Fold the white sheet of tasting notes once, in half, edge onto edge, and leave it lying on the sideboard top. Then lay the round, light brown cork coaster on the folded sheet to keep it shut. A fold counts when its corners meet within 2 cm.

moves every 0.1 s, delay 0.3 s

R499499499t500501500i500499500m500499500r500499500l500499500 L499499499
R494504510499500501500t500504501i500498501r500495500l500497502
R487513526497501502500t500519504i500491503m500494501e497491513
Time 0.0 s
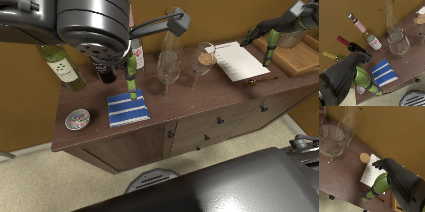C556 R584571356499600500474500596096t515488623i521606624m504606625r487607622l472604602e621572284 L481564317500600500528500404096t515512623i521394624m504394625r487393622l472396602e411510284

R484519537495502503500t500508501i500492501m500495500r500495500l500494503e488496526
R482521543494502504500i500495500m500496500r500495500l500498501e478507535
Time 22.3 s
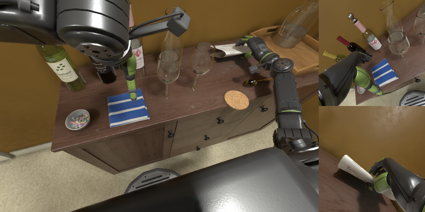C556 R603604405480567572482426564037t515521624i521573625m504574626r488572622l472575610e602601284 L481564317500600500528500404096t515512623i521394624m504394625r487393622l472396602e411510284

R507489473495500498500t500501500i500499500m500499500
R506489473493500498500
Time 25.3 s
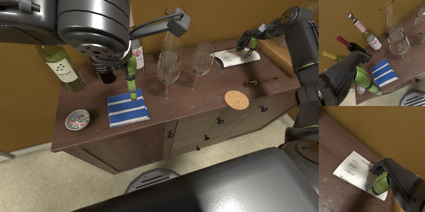C557 R604604401500600501471499596042t515518624i521575626m504575625r488576622l472578610e607571304 L481564317500600500528500404096t515512623i521394624m504394625r487393622l472396602e411510284

R500511499
R499509499
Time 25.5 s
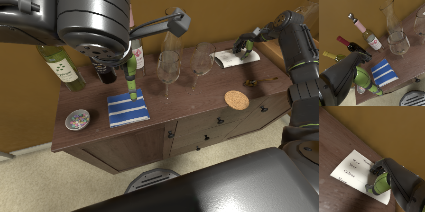C557 R603609403500600500470500596042t515518624i521575626m504575625r488575622l472578610e604572307 L481564317500600500528500404096t515512623i521394624m504394625r487393622l472396602e411510284

R499504499
R499502498
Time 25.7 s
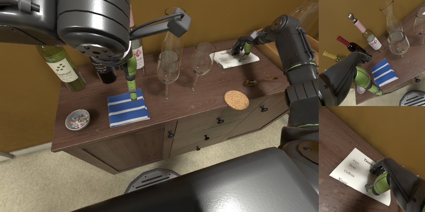C556 R603613404500600500470500596042t515518624i521575626m504575625r488575622l472578610e603574307 L481564317500600500528500404096t515512623i521394624m504394625r487393622l472396602e411510284

hold
hold
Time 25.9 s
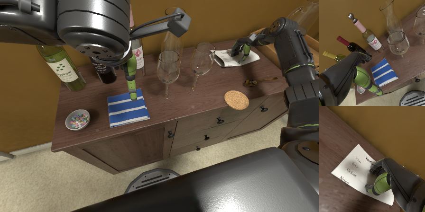C556 R603613404500600500471500596042t515518624i521575625m504575625r488575622l472578610e603574308 L481564317500600500528500404096t515512623i521394624m504394625r487393622l472396602e411510284

hold
hold
R499486498501499501500t501501500
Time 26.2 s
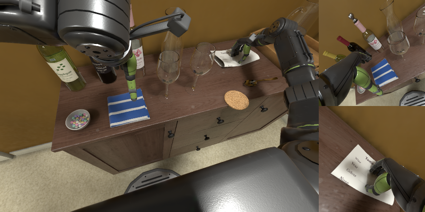C556 R603613404500600500471500596042t515518624i521575626m504575625r488575622l472578610e603574308 L481564317500600500528500404096t515512623i521394624m504394625r487393622l472396602e411510285

R499472495502498501500
R498470483503492501500t500501500
R497481468502484501500
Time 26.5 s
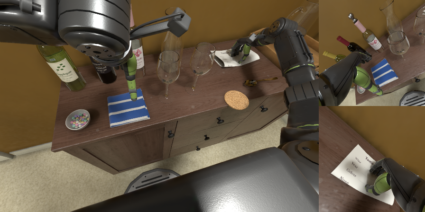C556 R603613404500600500471500596042t515518624i521575626m504575625r488575622l472578610e603574308 L481564317500600500528500404096t515512623i521394624m504394625r487393622l472396602e411510285

R497491456502477501500
R496498448501472502500
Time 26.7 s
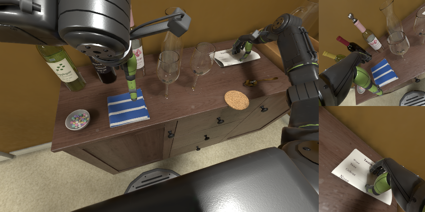C557 R603608403499600502469498595041t515519624i521575626m504575625r488575622l472578610e605573306 L481564317500600500528500404096t515512623i521394624m504394625r487393622l472396602e411510284

R495501444501470503500t500499500
R494500446502472503500e521496464
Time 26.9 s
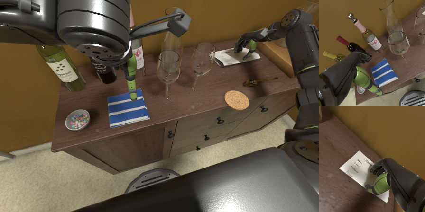C557 R603603395498600504455495589041t515519624i521575626m504575625r488575622l472578610e613573298 L481564317500600500528500404096t515512623i521394624m504394625r487393622l472396602e411510284

R494500451503478505500e513507468
R496500457503485506500e505519471
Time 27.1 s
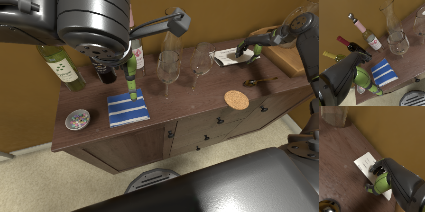C556 R601603384496600505437494578041t515519624i521575626m504575625r488575622l472578610e618571290 L481564317500600500528500404096t515512623i521394624m504394625r487393622l472396602e411510284

R497501459504489508500
R497501456506492511500
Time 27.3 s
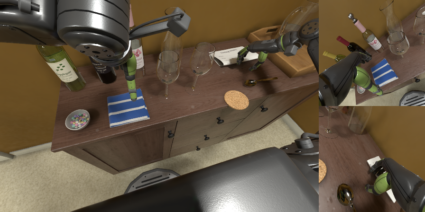C556 R601603375494600506426492567041t515519624i521575626m504575625r488575622l472578610e620571286 L481564317500600500528500404096t515512623i521394624m504394625r487393622l472396602e411510284

R498502451508496514500
R499503446510499517500
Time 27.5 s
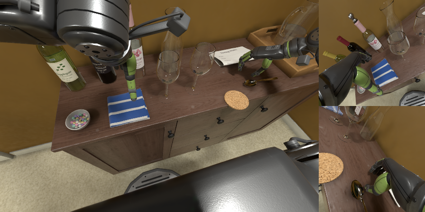C556 R599604364488599509418485556042t515518624i521575626m504575625r488575622l472578610e621578276 L481564317500600500528500404096t515512623i521394624m504394625r487393622l472396602e411511284

R499504443511501520500
R498504443511503521500
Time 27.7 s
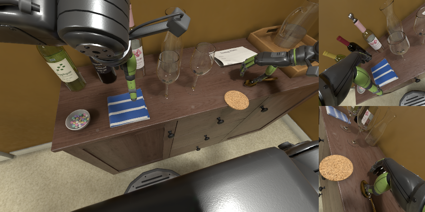C556 R599604358481597512417477551042t515518624i521575626m504575625r488575622l472578610e621582271 L481564317500600500528500404096t515512623i521394624m504394625r487393622l472396602e411511284

R498505446511503519500
R498503465507501512500
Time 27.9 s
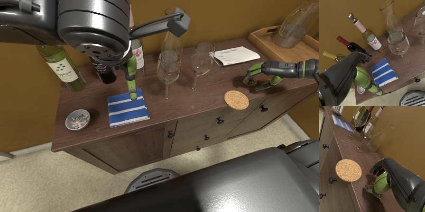C556 R598605347469593520420464548042t515518624i521575626m504575625r488575622l472578610e617593261 L481564317500600500528500404096t515512623i521394624m504394625r487393622l472396602e411511284

R499501486502500505500
hold
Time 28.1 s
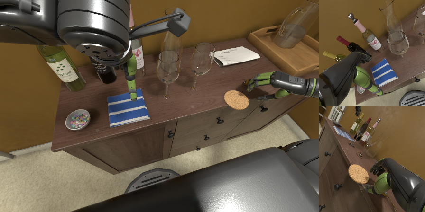C556 R597605332454583531431444545042t515518624i521575626m504575625r488575622l472578610e605606245 L481564317500600500528500404096t515512623i521394624m504394625r487393622l472396602e411511285

hold
R499500500
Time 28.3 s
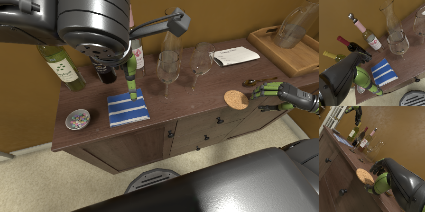C556 R596606326448578535435437543042t515518624i521575626m504575625r488575622l472578610e603608243 L481564317500600500528500404096t515512623i521394624m504394625r487393622l472396602e411511285

hold
hold
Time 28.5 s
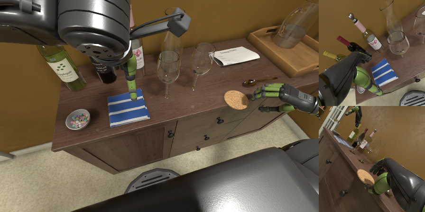C556 R597606326448578535435437543042t515518624i521575626m504575625r488575622l472578610e603608243 L481564317500600500528500404096t515512623i521394624m504394625r487393622l472396602e411511285

R499500500
hold
hold
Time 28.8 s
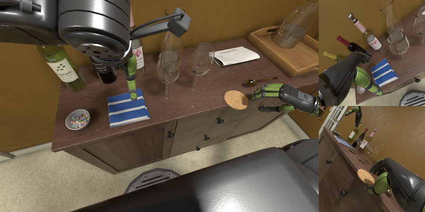C556 R596606326448578535435437543042t515518624i521575626m504575625r488575622l472578610e603608243 L481564317500600500528500404096t515512623i521394624m504394625r487393622l472396602e411510285

R499499500
hold
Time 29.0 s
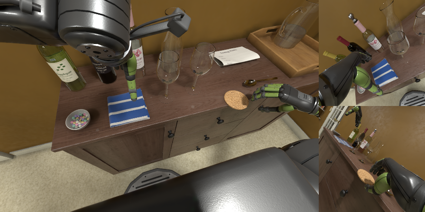C556 R596606326448578535435437543042t515518624i521575626m504575625r488575622l472578610e603608243 L481564317500600500528500404096t515512623i521394624m504394625r487393622l472396602e411510285

R498504500501499502500
R498515501504496505500
R496520502505494507500
R493517504503495506500
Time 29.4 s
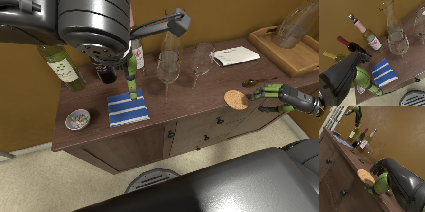C556 R596606326448578535435437543042t515518624i521575626m504575625r488575622l472578610e603608243 L481564317500600500528500404096t515512623i521394624m504394625r487393622l472396602e411510285

R490511506502497503500
R487504508
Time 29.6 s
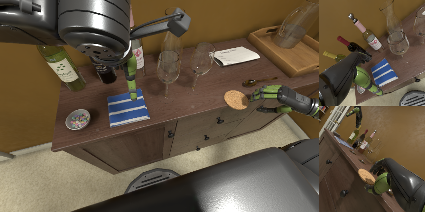C556 R596609326444575535436434540042t515518624i521575626m504575625r488575622l472578610e601609244 L481564317500600500528500404096t515512623i521394624m504394625r487393622l472396602e411511285

R485501509
R484500509
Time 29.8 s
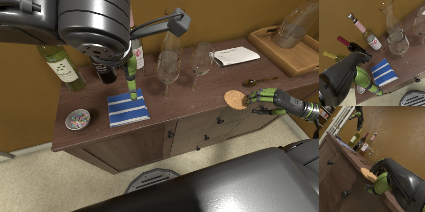C556 R594614327439571535438429535042t515518624i521575626m504575625r488575622l472578610e599611246 L481564317500600500528500404096t515512623i521394624m504394625r487393622l472396602e411510285

R487500507e499502501
R493499504
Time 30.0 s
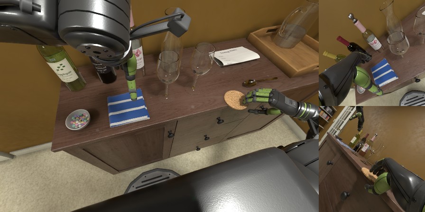C556 R592615329438570535439429534042t515518624i521575626m504575625r488575622l472578610e598612247 L481564317500600500528500404096t515512623i521394624m504394625r487393622l472396602e411510285

hold
hold
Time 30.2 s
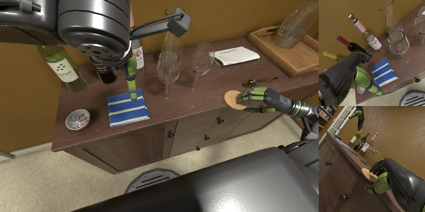C556 R589615331438571535438429534042t515518624i521575626m504575625r488575622l472578610e597613248 L481564317500600500528500404096t515512623i521394624m504394625r487393622l472396602e411510285

hold
hold
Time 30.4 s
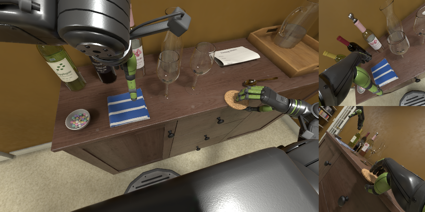C556 R587615332438571535438429534042t515518624i521575626m504575625r488575622l472578610e598612248 L481564317500600500528500404096t515512623i521394624m504394625r487393622l472396602e411510285

Rt500505500i500495500m500495500r500495500l500497500
Rt500511500i500489500m500489500r500489500l500490500
Rt500512500i500488500m500488500r500488500l500490500
Rt500506500i500494500m500495500r500495500l500490499
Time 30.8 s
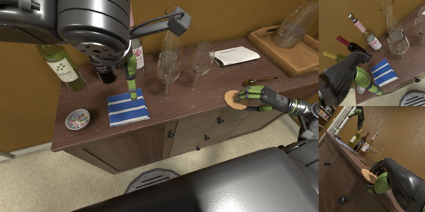C556 R587615332438571535438429534040t515519624i521574626m504574625r488575622l472578610e598612248 L481564317500600500528500404096t515512623i521394624m504394625r487393622l472396602e411510285

Rt500504500i500496500m500497500r500497500
Rt500501499i500497499
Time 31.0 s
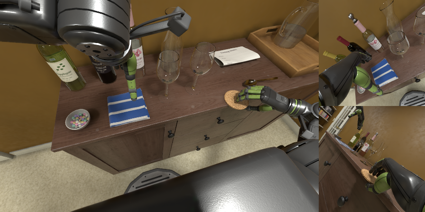C556 R587615332438571535438429534028t515525624i521568626m504568626r488568622l472572610e598612248 L481564317500600500528500404096t515512623i521394624m504394625r487393622l472396602e411510285

Rt501507498i500494498m500497499r500498500
Rt501512496i500492497m500495498r500493500l500494500
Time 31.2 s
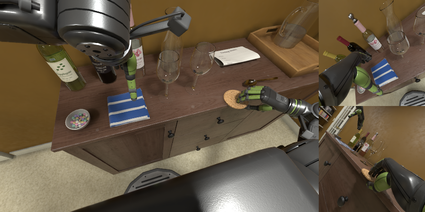C556 R587615332438571535438429534019t515530624i521563626m504564626r488564622l472565609e598612248 L481564317500600500528500404096t515512623i521394624m504394625r487393622l472396602e411510285

Rt501513496
Rt501511497i499494499m500494498
R500500499499500500500t500509498r500497499
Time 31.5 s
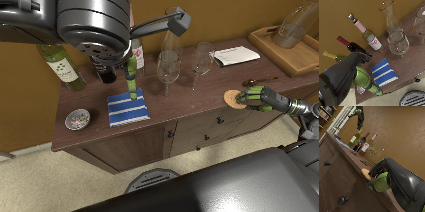C556 R587615332438570535439429534015t516532623i521561625m504563625r488562622l472564609e598612248 L481564317500600500528500404096t515512623i521394624m504394625r487393622l472396602e411510285

Rr500496498
R499500500t500508498
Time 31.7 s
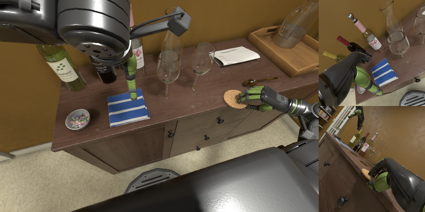C556 R587614332438570535439429534014t516533623i521561625m504563625r487559622l472560609e598612248 L481564317500600500528500404096t515512623i521394624m504394625r487393622l472396602e411510285

R499499500
R498496501
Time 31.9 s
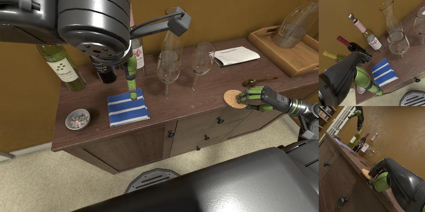C556 R587614332437570535439428534013t515533623i521561625m504563625r487559622l472559609e598613248 L481564317500600500528500404096t515512623i521394624m504394625r487393622l472396602e411510285

R497491502
R496489502t500510498i500493498m500495499r501499500l501499500
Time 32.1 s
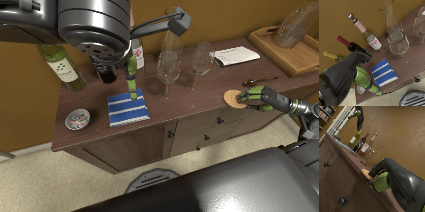C556 R587614332437570535439428534013t515533623i520560625m504562625r487558621l472559609e598612248 L481564317500600500528500404096t515512623i521394624m504394625r487393622l472396602e411510285

R496488502
R496485503500501499500i500493498m500496499r500499500l500498500
